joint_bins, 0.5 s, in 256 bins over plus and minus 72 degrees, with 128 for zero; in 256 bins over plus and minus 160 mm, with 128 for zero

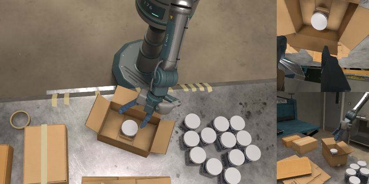R joints -30 53 83 -31 18 45, 704 337 245, 49 10 -86, -21 98 0, 90. Torso joints 430. Camera 1076 423 1408, -37 -14 -92, -61 79 12

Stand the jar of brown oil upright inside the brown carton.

128 128 128 128 128 128 254 128
